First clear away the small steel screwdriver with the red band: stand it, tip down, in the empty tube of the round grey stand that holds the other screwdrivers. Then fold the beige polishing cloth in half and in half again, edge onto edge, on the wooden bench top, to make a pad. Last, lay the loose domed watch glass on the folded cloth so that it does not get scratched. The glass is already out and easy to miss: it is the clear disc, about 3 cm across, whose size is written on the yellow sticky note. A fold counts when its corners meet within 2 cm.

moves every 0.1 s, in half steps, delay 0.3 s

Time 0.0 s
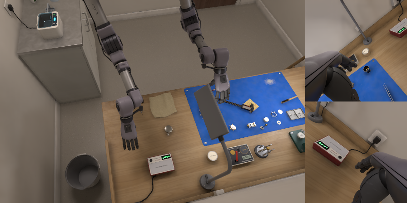C561 R477765336500600500522500402096t515488623i526605624m505606625r484606622l460602603e450689432 L588740393500600500478500598096t515512623i526395624m505394625r484394622l460398603e556701492

hold
Lm500502500
Lm500519499r501511501l500502501
Lm500544485r504542494l505524507
Lm500555462r505563467l511553495
Li500501500m500542456r504551447l512561467
Lm500519468r501523457l507539453
Lm500505487r500504478l502511465
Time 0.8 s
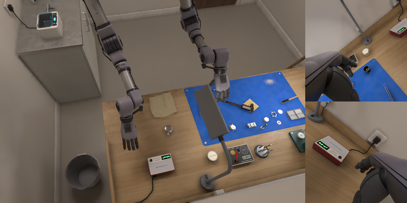C561 R477765336500600500522500402096t515488623i526605624m505606625r484606622l460602603e450689432 L588740393500600500478500598086t515512623i526395624m505427618r486422620l463412609e556701492

Li500499500m500501494r500501493l499498485
Lm500500495r500500495l500499494
B495499498
B484496494
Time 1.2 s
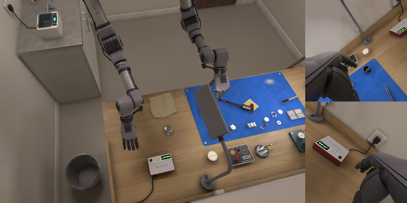C561 R477765336500600500522500402096t515488623i526605624m505606625r484606622l460602603e450689432 L588740393500600500478500598071t515512623i526396625m505457579r489460571l473463564e556701492

Lr500500499 B468493489
B455490485
B447488482
B444487481
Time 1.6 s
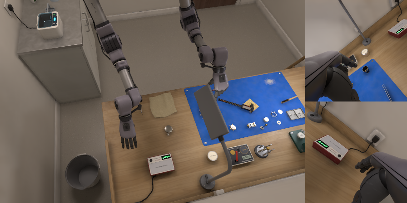C561 R473765339500600500521500402096t515488623i526605624m505606625r484606622l460602603e448689435 L586739395500600500479500598071t515512623i526395625m505457574r489460567l473462560e554701493

B449488483
B457491485
B472494490
B487497495
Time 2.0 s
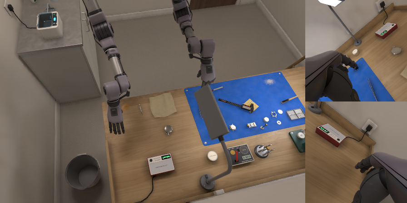C561 R455765361500600500516500401096t515488623i526605624m505606625r484606622l460602603e436689455 L570740410500600500484500599071t515512623i526395625m505457574r489460566l473462560e545701509

B497494490
B497484474
B493473457
B490467448
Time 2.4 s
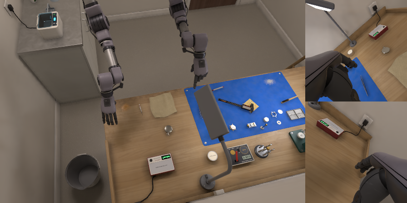C561 R447765371500600500513500401096t515488623i526605624m505606625r484606622l460602603e429689469 L563740418500600500487500599071t515512623i526395625m505457574r489460566l473462560e540701519

B491469451
B493478465
B498490483
B509498490
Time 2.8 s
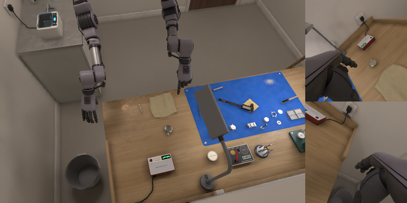C561 R415765375500600500501500400096t515488623i526605624m505606625r484606622l460602603e413689473 L537740406500600500499500600071t515512623i526395625m505457574r489460566l473462560e528701511

B524499485
B537497476
B541495472
B535496476
